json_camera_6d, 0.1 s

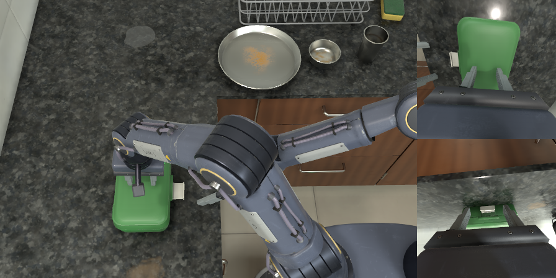R -15 118 1080, -67 37 64, 2 87 -49, 76. L -163 100 1040, -8 49 87, -100 -2 -7, 45. Camera 1055, 0 -49 -87
{"right": {"position": [-0.015, 0.118, 1.080], "rotation": [0.741, 0.319, 0.591, 0.015, 0.872, -0.490], "gripper": 0.076}, "left": {"position": [-0.163, 0.100, 1.040], "rotation": [0.015, 0.872, -0.489, -0.997, -0.024, -0.074], "gripper": 0.045}}

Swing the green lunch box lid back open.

{"right": {"position": [0.014, 0.106, 1.063], "rotation": [0.742, 0.319, 0.590, 0.016, 0.871, -0.491], "gripper": 0.082}, "left": {"position": [-0.157, 0.095, 1.032], "rotation": [0.015, 0.872, -0.489, -0.988, -0.062, -0.142], "gripper": 0.045}}
